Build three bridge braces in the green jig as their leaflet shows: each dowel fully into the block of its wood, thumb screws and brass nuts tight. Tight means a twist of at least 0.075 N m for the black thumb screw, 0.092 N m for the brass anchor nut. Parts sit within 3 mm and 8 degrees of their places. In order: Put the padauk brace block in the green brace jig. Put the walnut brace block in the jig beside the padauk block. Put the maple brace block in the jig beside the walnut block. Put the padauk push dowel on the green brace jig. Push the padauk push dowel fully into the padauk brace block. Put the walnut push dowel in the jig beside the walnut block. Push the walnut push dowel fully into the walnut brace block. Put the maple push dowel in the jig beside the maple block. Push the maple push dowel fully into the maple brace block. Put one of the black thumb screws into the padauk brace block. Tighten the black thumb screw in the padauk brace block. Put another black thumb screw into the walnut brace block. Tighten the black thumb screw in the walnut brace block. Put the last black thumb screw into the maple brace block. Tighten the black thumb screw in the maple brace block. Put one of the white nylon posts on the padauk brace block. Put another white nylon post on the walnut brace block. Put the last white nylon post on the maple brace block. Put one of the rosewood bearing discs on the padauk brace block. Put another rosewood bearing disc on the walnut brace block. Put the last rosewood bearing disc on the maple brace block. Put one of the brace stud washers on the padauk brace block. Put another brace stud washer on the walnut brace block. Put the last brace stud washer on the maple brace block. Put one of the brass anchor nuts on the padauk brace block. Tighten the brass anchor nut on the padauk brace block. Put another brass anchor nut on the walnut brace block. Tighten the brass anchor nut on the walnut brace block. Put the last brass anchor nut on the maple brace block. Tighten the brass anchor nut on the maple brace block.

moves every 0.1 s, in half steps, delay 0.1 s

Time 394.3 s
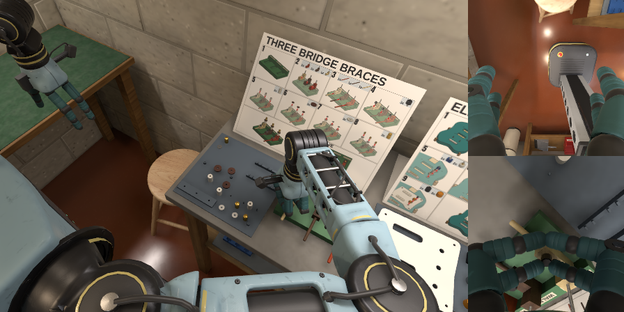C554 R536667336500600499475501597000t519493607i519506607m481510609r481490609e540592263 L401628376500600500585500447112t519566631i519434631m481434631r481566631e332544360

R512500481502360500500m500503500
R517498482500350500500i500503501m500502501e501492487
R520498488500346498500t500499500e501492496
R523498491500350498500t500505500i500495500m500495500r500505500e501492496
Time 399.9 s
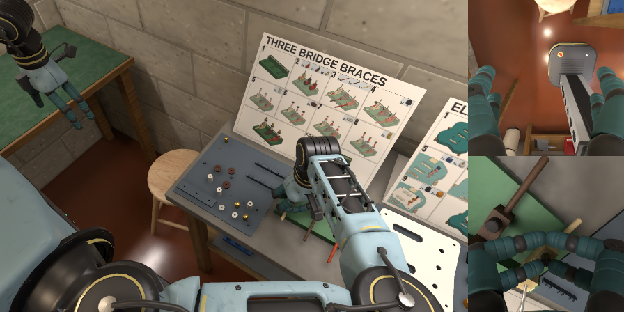C554 R541667333500600500401500487000t519493609i519507609m481510609r481490609e540591259 L401628376500600500585500447112t519566631i519434631m481434631r481566631e332545360

R478500503500638500500
R477500507500652500500i500498498e499504515
R478500513500656500500t500502499i500497498m500494496r500506496e500498518
R483500516500652500500m500493496
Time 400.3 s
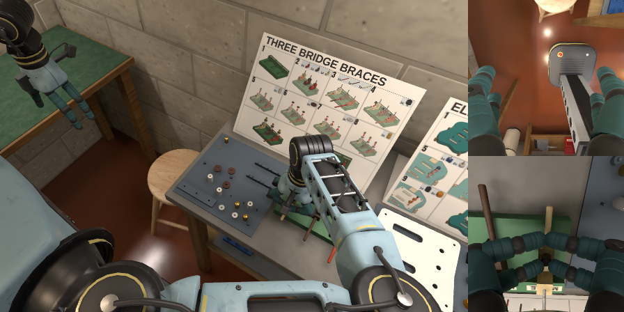C554 R538667334501600500419501558000t519493607i519506607m481510609r481490609e540592260 L401628376500600500585500447112t519566631i519434631m481434631r481566631e332545360

R487500515500626500500i500496498m500493495r500507495
R492500512500594500500t500502499
R497500505500544502500t500500499i500499498m500495496r500505496
R499500496500494502500t500497501i500503501m500499499r500501499
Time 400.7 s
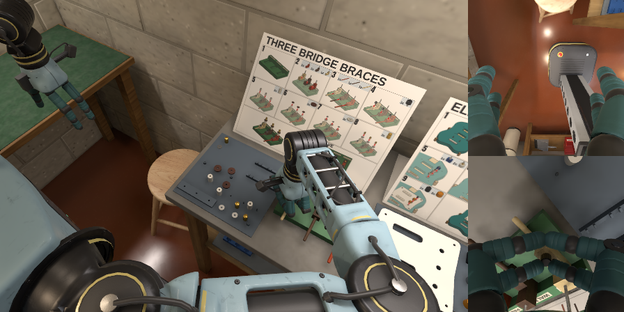C554 R536667336501600499473501596000t519493608i519506607m481510609r481490609e540592263 L401628376500600500585500447112t519566631i519434631m481434631r481566631e332545360

R504500489500436500500t500494502i500506502m500502500r500498500
R508500482502390500500i500506502m500503500r500497500
R512500481500362500500m500503500
R517498482500350500500t500499500e501492485
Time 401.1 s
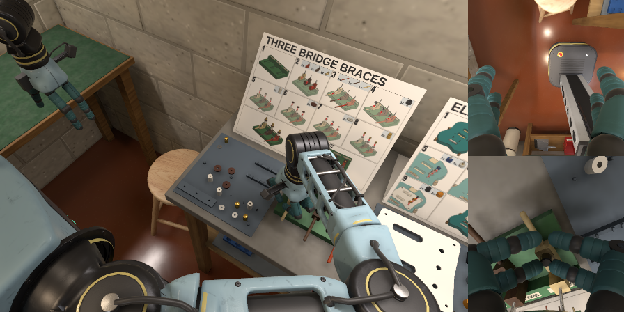C554 R537668335500600500441500581007t519488609i519511609m481512609r481488609e540592261 L401628376500600500585500447112t519566631i519434631m481434631r481566631e332545360

R520498488500346500500e501492494
R523498491500350500500t500505500i500495500m500495500r500505500e501492494
R520500496500374500500m500495500e500498500
R514500497500406500500t500505500i500495500m500495500r500505500e500500500
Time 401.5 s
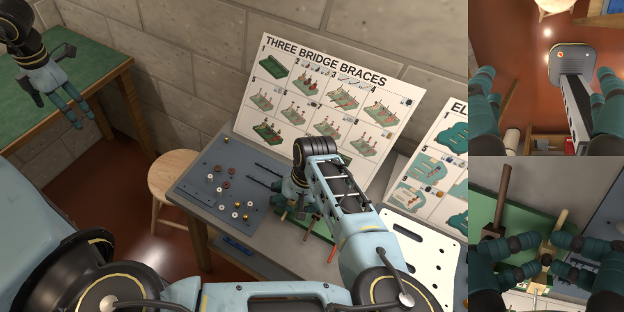C554 R540668333500600500400500509004t519490609i519510609m481511609r481489609e540591259 L401628376500600500585500447112t519566631i519434631m481434631r481566631e332545360

R506500499500456500500t500505500i500495500m500501500r500499500e500500500
R498500498500506500500t500501499i500499499m500497498r500502498
R489500498500564498500t500501498i500497497m500495497r500505497
R482500500500608498500r500505497
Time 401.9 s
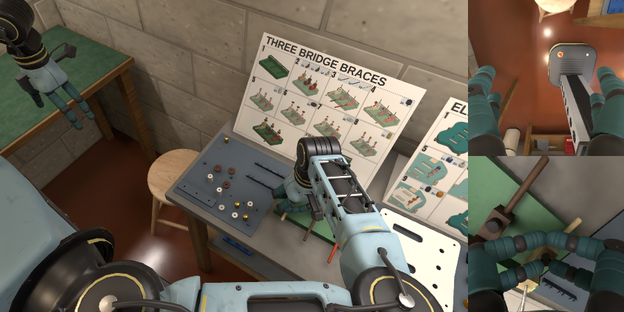C554 R541667333500600500401500487000t519493609i519507609m481510609r481490609e540591259 L401628376500600500585500447112t519566631i519434631m481434631r481566631e332545360

R476500503500638500500e500498510
R475500507500650500500m500495497e500498510
R478500513500654500500t500502498i500497497m500494496r500506496
R483500516500650500500i500496497m500493495r500507495
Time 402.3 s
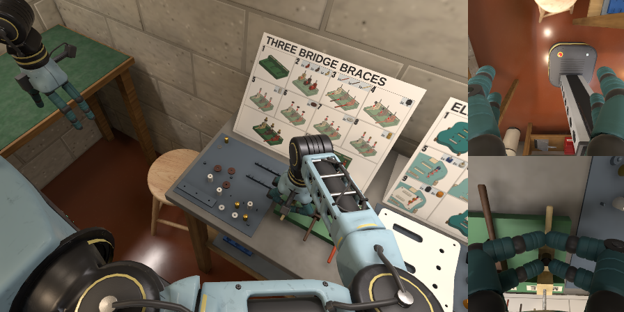C554 R538667334501600500419501558000t519493608i519506608m481510609r481490609e540591260 L401628376500600500585500447112t519566631i519434631m481434631r481566631e332545360

R487500515500628500500i500496497
R492500512500596502500t500502498
R495500507500558502500
hold
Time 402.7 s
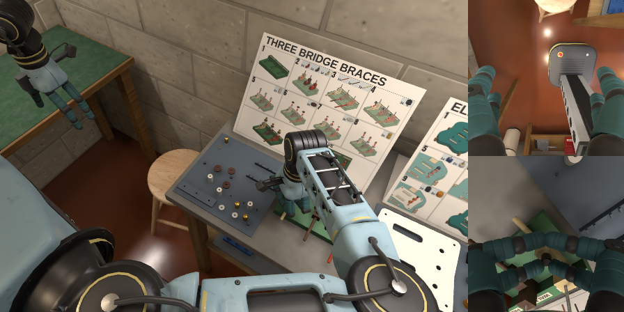C554 R536667336500600499474501597000t519494607i519506607m481510609r481490609e540592262 L401628376500600500585500447112t519566631i519434631m481434631r481566631e332545360

Rt500502499
hold
hold
hold
R499500496500486500500i500497498
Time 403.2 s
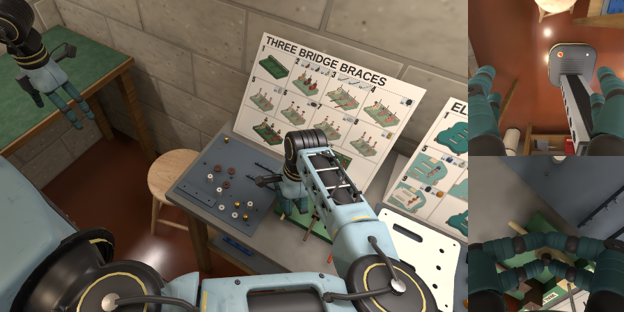C554 R536667336500600499481501598000t519494607i519506607m481510609r481490609e540592263 L401628376500600500585500447112t519566631i519434631m481434631r481566631e332545360

R501500494500466500500t500498500i500501499m500497497r500503497
R503500487500426500500t500495501i500505501m500501499r500499499
R508500482500388500500t500494502i500506502m500502500r500497500e501490487
R514500481502362500500i500505502m500503500
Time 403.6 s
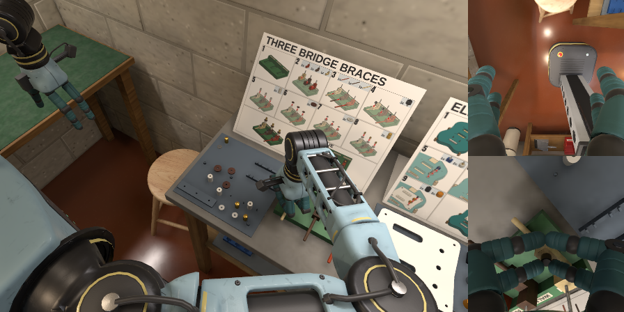C554 R536668336500600499465501594000t519492608i519507607m481510609r481490609e540592262 L401628376500600500585500447112t519566631i519434631m481434631r481566631e332545360

R517498482502350500500
R520498488500346500500
R521498491500348498500t500505500i500495500m500495500r500505500
R520500496500372498500i500495500m500495500
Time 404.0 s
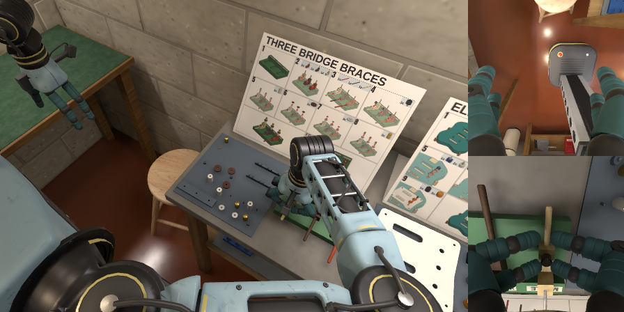C554 R539668333500600500408500539008t519487609i519512609m481513609r481488609e540591259 L401628376500600500585500447112t519566631i519434631m481434631r481566631e332545360

R514500497500406500500t500505499i500495500r500505500
R506500499500458500500t500503500m500499500r500501500e500494502
R498500498500506500500t500501499i500499499m500497498r500503498
R489500498500564498500t500501498i500498497m500496496r500505496
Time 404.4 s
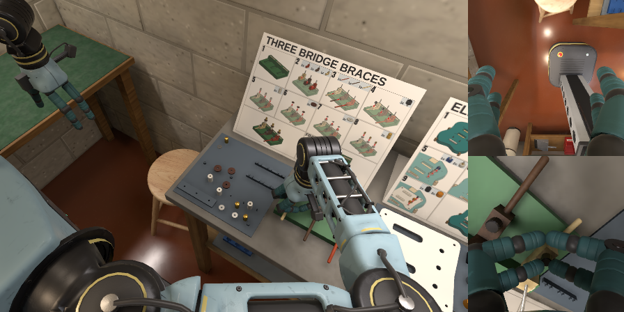C554 R541667333500600500402500482000t519493609i519507609m481510610r481490610e540591259 L401628376500600500585500447112t519566631i519434631m481434631r481566631e332545360

R482500500500608498500m500496497
R478500503500638500500i500498498
R475500507500650500500t500501499i500498499m500495497e500500510
R478500513500654500500t500502499i500497498m500494496r500505496
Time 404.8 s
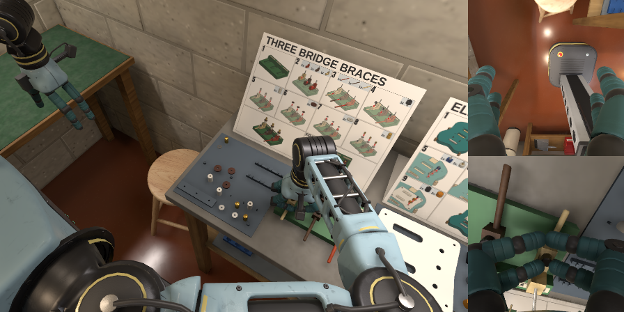C554 R539668333501600500404501529000t519493608i519506607m481511609r481491609e540591259 L401628376500600500585500447112t519566631i519434631m481434631r481566631e332544360

R483500516500652500500r500506496
R487500515500628502500t500502498i500496497m500493495r500507495
R492500512500594502500
R497500505500544500500t500500499i500499498m500495496r500505496
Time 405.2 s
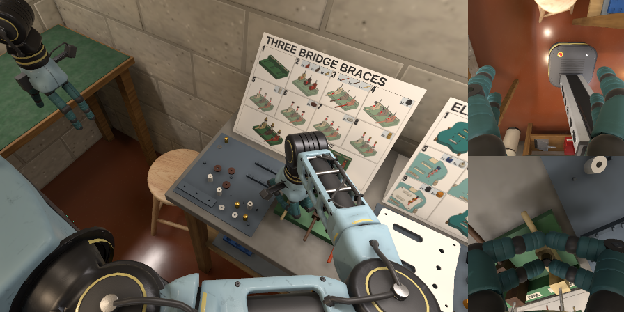C554 R536668335501600499458501591000t519494607i519506607m481510609r481490609e540592262 L401628376500600500585500447112t519566631i519434631m481434631r481566631e332545360

R500500498500494500500t500497501i500503501m500499499r500500499
R504500489500436500500t500494502i500506502m500502500r500497500
R509500484500390500500i500506502e501492487
R512500481500362500500m500503500r500497500e501492485
